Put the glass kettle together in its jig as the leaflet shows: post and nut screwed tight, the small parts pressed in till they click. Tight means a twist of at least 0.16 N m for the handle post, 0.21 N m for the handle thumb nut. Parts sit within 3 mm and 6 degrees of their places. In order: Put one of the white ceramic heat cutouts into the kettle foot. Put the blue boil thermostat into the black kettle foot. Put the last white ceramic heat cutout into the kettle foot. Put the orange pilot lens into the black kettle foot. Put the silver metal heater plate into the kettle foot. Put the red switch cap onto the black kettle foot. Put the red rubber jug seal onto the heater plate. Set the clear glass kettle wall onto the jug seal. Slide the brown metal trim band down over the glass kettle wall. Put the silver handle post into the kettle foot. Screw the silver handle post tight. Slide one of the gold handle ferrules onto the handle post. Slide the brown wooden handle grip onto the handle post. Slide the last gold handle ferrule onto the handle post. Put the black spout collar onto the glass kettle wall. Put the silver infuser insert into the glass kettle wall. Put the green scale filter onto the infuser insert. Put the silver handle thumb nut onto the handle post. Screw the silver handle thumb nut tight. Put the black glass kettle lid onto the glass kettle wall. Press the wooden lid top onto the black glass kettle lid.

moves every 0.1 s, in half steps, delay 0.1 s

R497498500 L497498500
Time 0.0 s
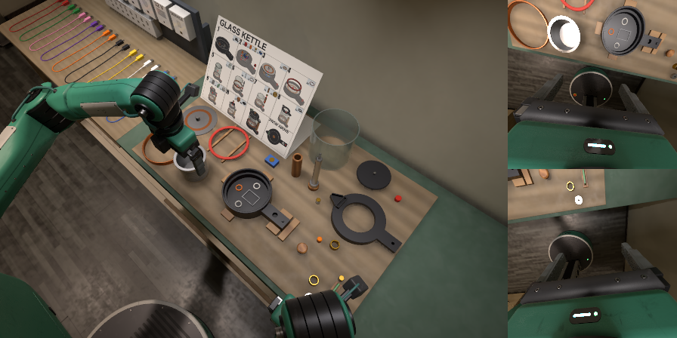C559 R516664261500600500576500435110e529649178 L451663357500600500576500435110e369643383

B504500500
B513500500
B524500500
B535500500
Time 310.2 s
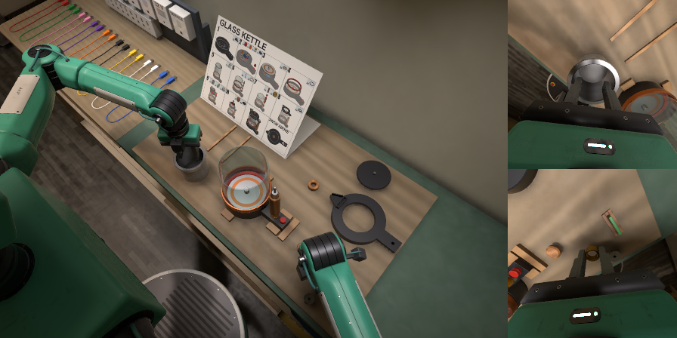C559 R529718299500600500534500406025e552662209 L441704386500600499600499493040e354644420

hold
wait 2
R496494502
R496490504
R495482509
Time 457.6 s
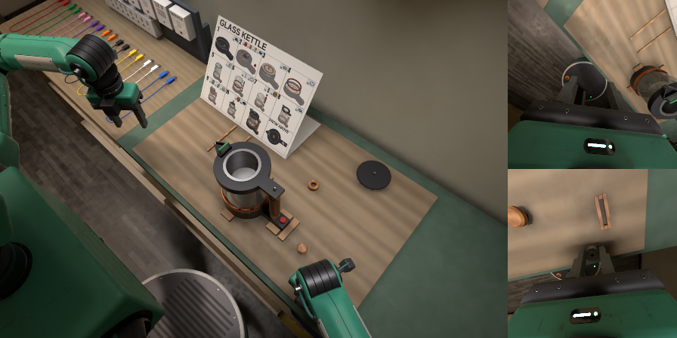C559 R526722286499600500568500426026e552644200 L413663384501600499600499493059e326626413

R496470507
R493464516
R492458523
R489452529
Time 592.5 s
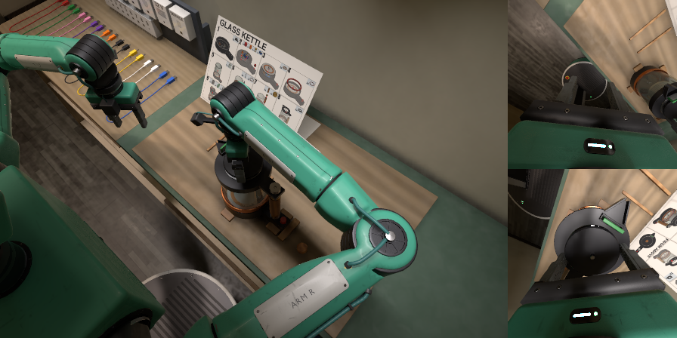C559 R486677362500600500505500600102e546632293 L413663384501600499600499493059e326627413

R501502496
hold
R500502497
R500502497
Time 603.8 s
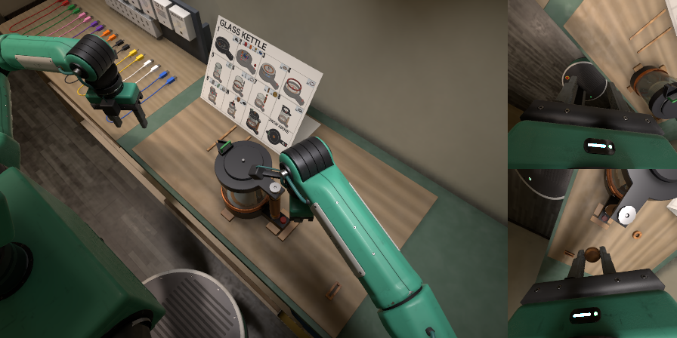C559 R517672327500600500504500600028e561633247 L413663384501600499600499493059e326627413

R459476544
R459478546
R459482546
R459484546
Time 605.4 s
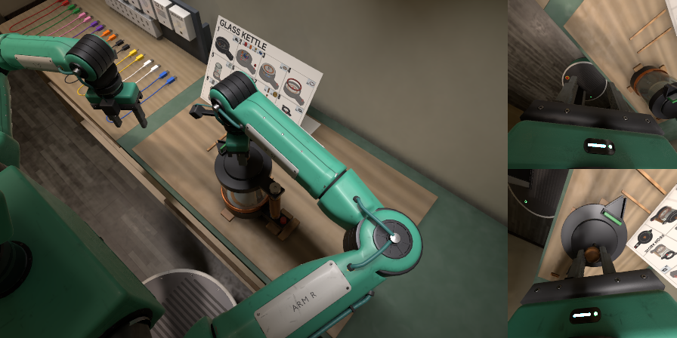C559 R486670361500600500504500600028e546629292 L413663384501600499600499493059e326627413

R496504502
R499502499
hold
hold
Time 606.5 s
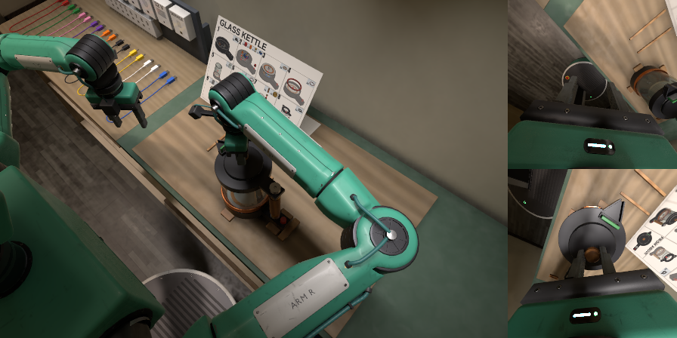C559 R486671362500600500504500600028e546630293 L413663384501600499600499493059e326627413

hold
R501502496
hold
R500500497
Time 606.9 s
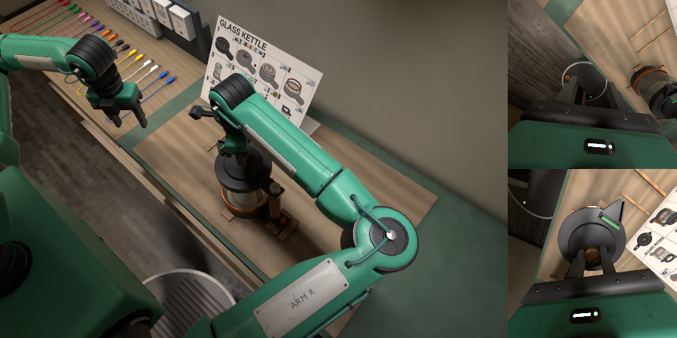C559 R486672362500600500504500600028e546630293 L413663384501600499600499493059e326627413

R500502497
hold
R501502496
R501502496
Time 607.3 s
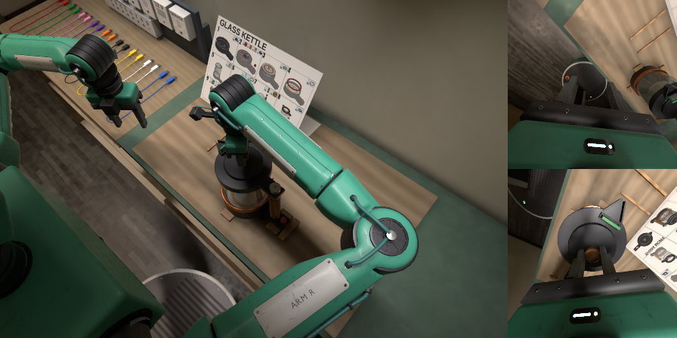C559 R486672362500600500504500600028e546631293 L413663384501600499600499493059e326627413

R500502497
R500502497
R500502497
R500502497
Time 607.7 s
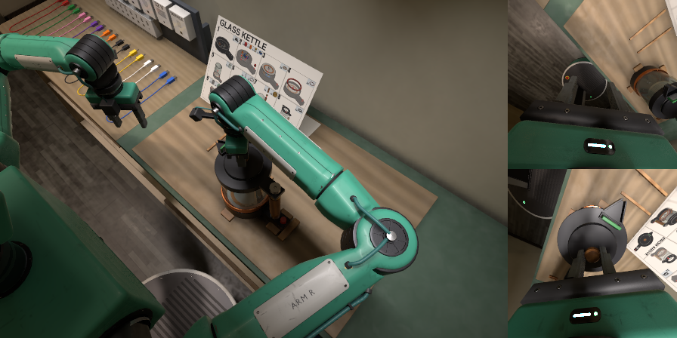C559 R486673362500600500504500600028e546631293 L413663384501600499600499493059e326627413

hold
R500502497
hold
R500502497
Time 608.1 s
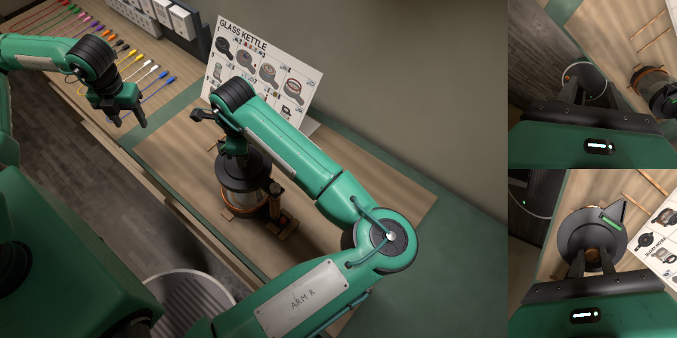C559 R486674362500600500504500600028e546632293 L413663384501600499600499493059e326627413

hold
R500502497
hold
R500502497
R500504497
hold
R501506499
R501508499
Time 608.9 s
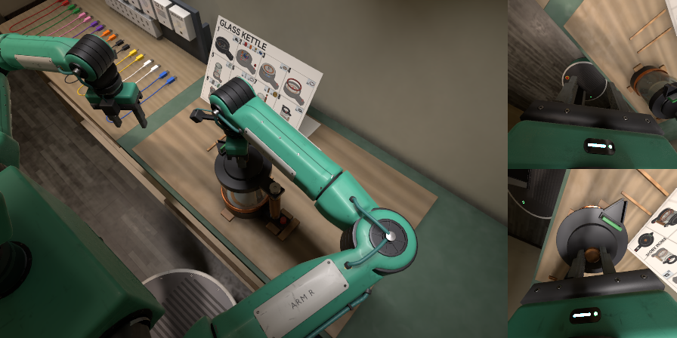C559 R486674362500600500504500600028e546632293 L413663384501600499600499493059e326627413

R500498497
hold
hold
hold
hold
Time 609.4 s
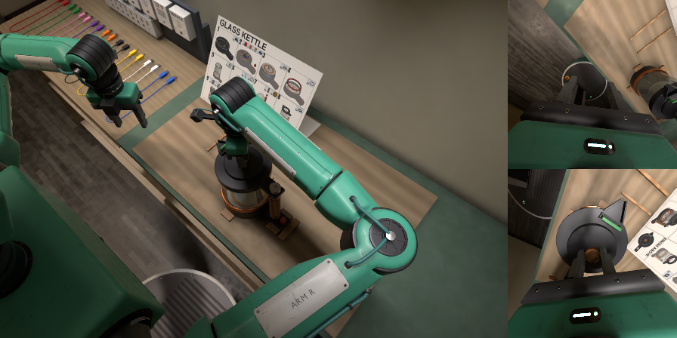C559 R486674362500600500504500600028e546632293 L413663384501600499600499493059e326627413

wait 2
R501500499
hold
R500502497
hold
R500504497
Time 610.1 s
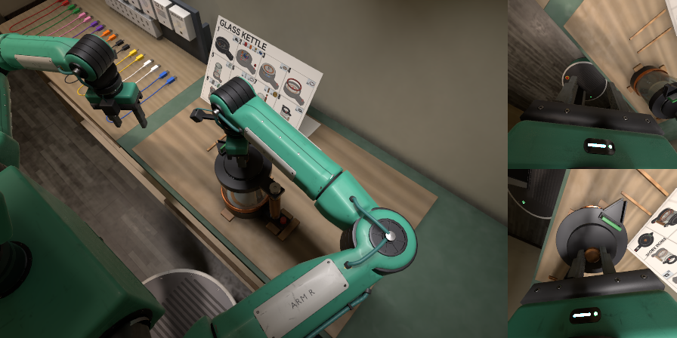C559 R486674362500600500504500600028e546632293 L413663384501600499600499493059e326627413

hold
R500506497
hold
R500508497
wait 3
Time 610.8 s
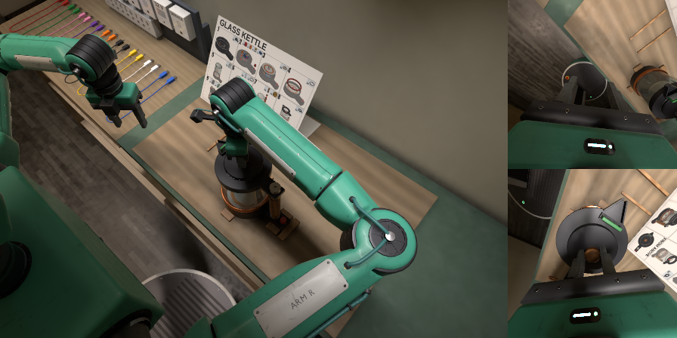C559 R486674362500600500504500600028e546632293 L413663384501600499600499493059e326627413

R500508497
R500510497
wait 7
R500506497
R501504499
R501502499
R500500497
R500496497
R500494497
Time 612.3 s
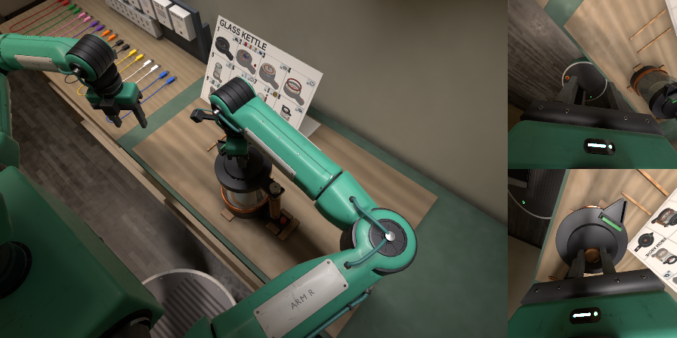C559 R486674362500600500504500600028e546632293 L413663384501600499600499493059e326627413

hold
hold
hold
hold
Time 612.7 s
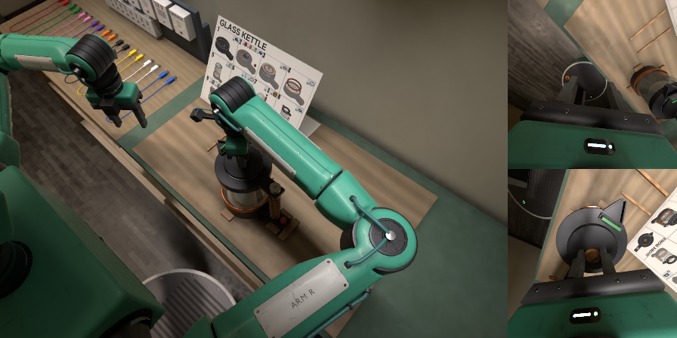C559 R486674362500600500504500600028e546632293 L413663384501600499600499493059e326627413

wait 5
R501496496
hold
R501498496
hold
hold
hold
hold
R500500494
hold
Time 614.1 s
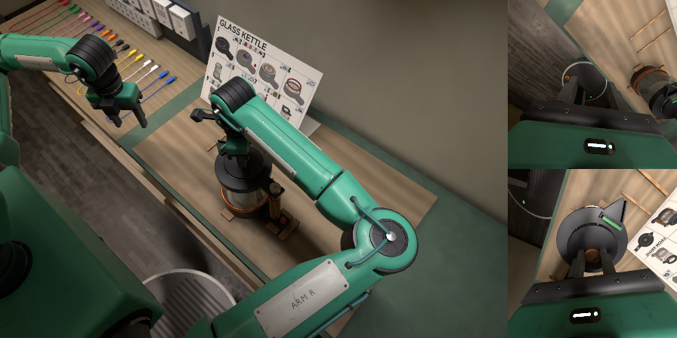C559 R486674362500600500504500600028e546632293 L413663384501600499600499493059e326627413

R498500496
R498498496
R497498494
hold
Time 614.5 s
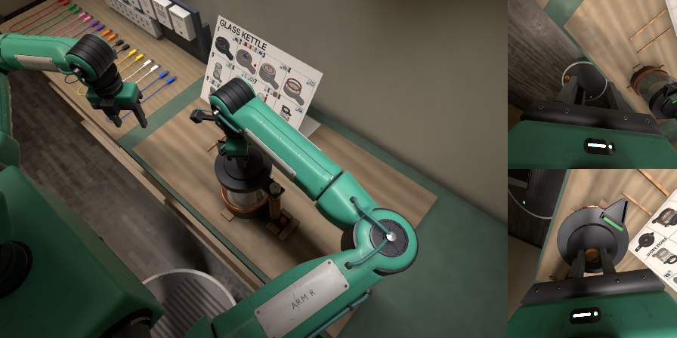C559 R486674362500600500504500600028e546632293 L413663384501600499600499493059e326627413

R500498494
R500498494
hold
R498498493
hold
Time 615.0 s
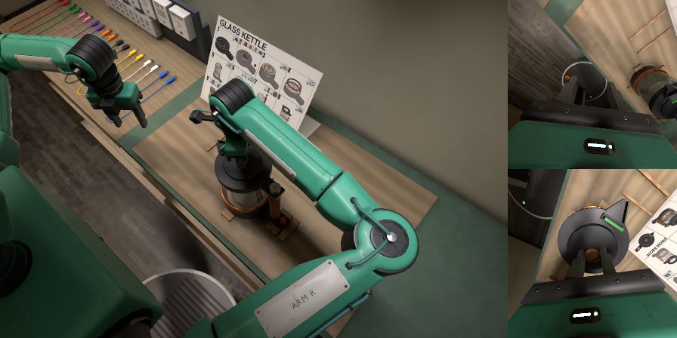C559 R486674361500600500504500600028e546632292 L413663384501600499600499493059e326627413

hold
R497498494
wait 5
R498498493
hold
hold
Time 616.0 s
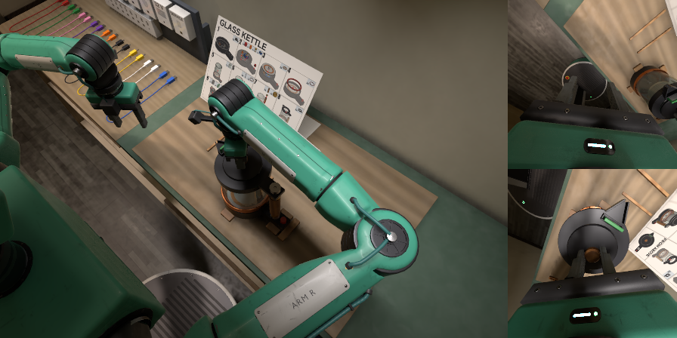C559 R485674361500600500504500600028e546632292 L413663384501600499600499493059e326627413

hold
R498498493
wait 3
R498498493
hold
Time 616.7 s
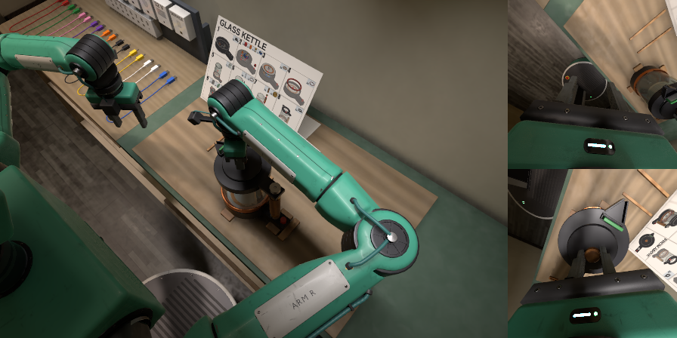C559 R485674361500600500504500600028e547632292 L413663384501600499600499493059e326627413

R498500493
hold
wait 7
R500498497
hold
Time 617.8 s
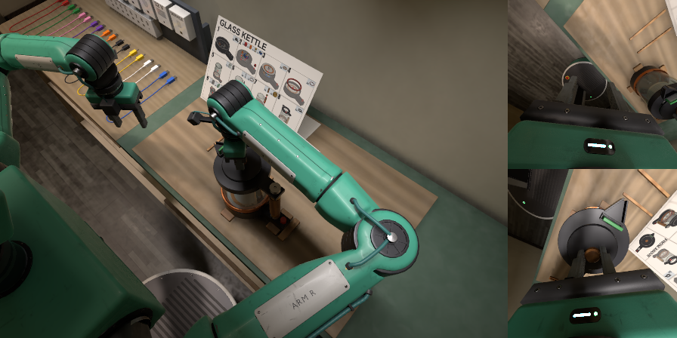C559 R485674361500600500504500600028e546632292 L413663384501600499600499493059e326627413

R501498499
hold
R500498500
hold
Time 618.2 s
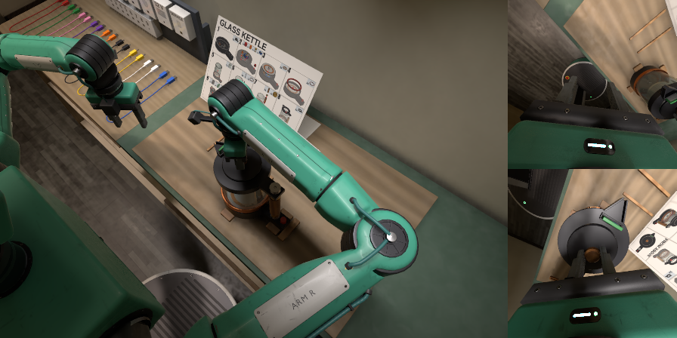C559 R485674361500600500504500600028e546632293 L413663384501600499600499493059e326627413

hold
hold
R501500496
hold
hold
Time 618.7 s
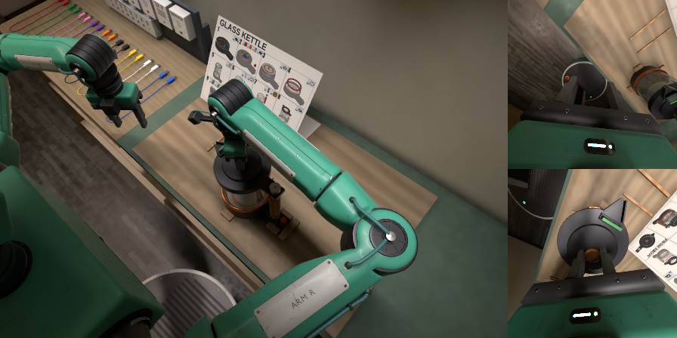C559 R485674361500600500504500600028e546632293 L413663384501600499600499493059e326627413

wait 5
R500500497500500500519
hold
hold
hold
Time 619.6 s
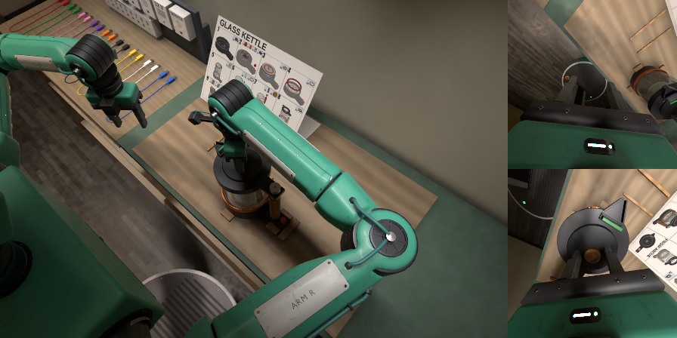C559 R485675361500600500504500600047e546632293 L413663384501600499600499493059e326627413

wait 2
R500494497
R500490497500500500505
R500484497
R500480497
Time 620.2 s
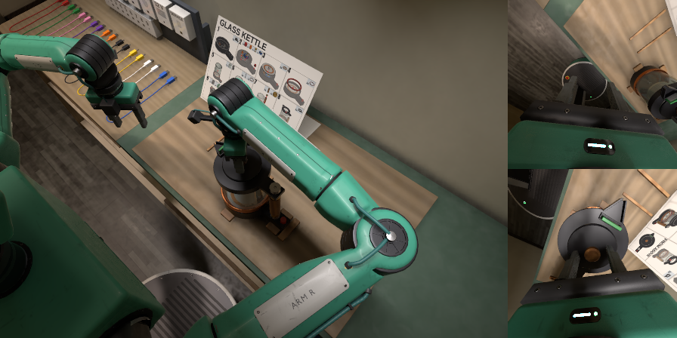C559 R485673361500600500504500600052e546631293 L413663384501600499600499493059e326627413

R500476497
R500472497
R504470496
R511470494501502499504
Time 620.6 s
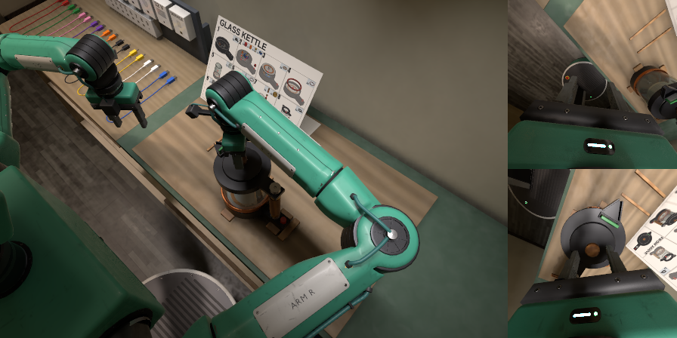C559 R485668361500600500504500600052e546628293 L413663384501600499600499493059e326627413

R528474488501504499500e512470476
R545480479500506500506e521462457
R563484471501510501500e527476445
R575488467500512500506
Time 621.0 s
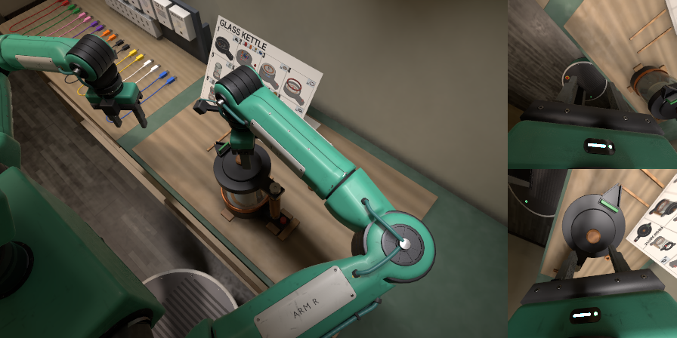C559 R494663358500600500509500600062e550622285 L413663384501600499600499493059e326627413

R582490465500512500500
R584490467500512500506
R587490466500512500500
R587490466500514500505
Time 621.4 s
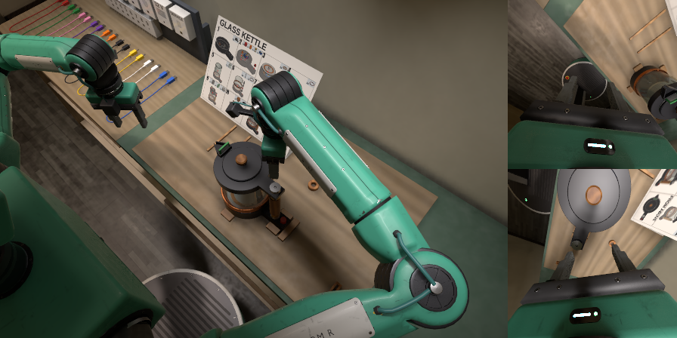C559 R512662351500600500518500598074e556623271 L413663384501600499600499493059e326627413

R584490467500514500500
R584490467500512500506
R584490467499512499500
R583490468499512499504
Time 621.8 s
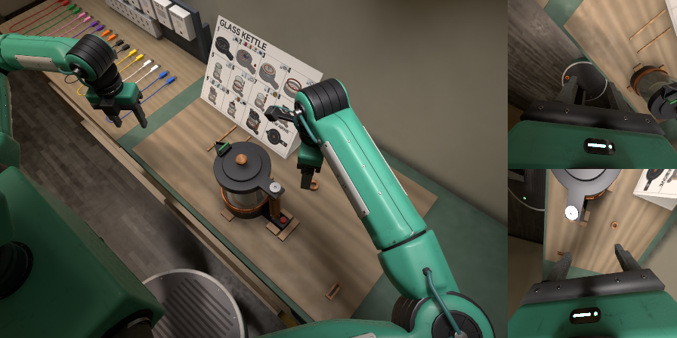C559 R530660344500600500527500596085e559623258 L413663384501600499600499493059e326627413

R574492471501512499500
R559494476501510499500
R540494480500506500500
R524496487500504500500
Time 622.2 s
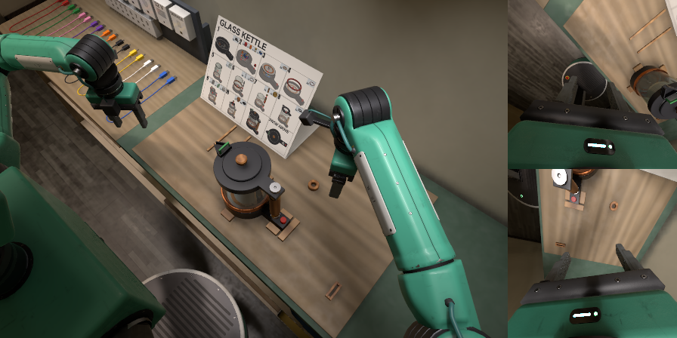C559 R543659339500600500534500594089e560624250 L413663384501600499600499493059e326627413

hold
R501498499499500499504
hold
R499498499500500500497
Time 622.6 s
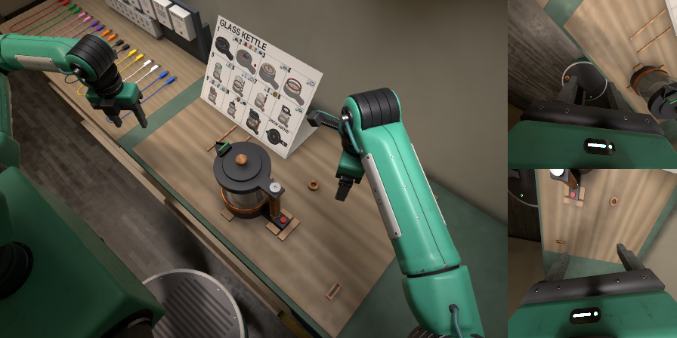C559 R545658339500600500535500594093e560624250 L413663384501600499600499493059e326627413

hold
hold
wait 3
R497498500
hold
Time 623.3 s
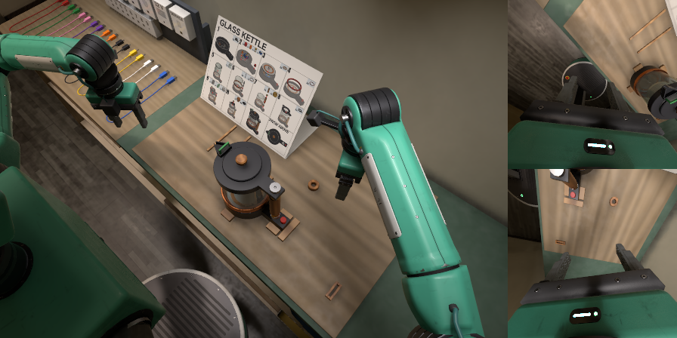C559 R545658339500600500535500594090e560624250 L413663384501600499600499493059e326627413

hold
hold
hold
hold
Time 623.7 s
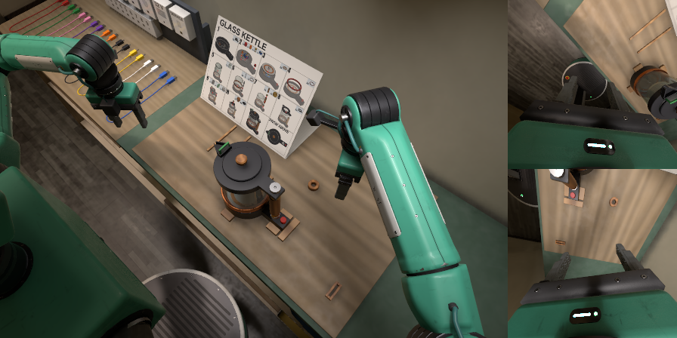C559 R544658339500600500535500594090e560624250 L413663384501600499600499493059e326627413

hold
hold
hold
hold
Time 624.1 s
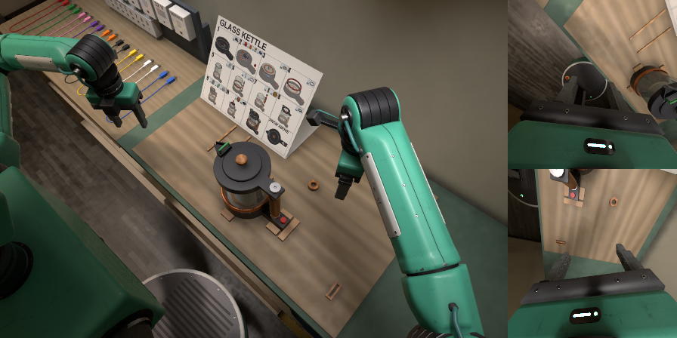C559 R544658339500600500535500594090e560624250 L413663384501600499600499493059e326627413

done
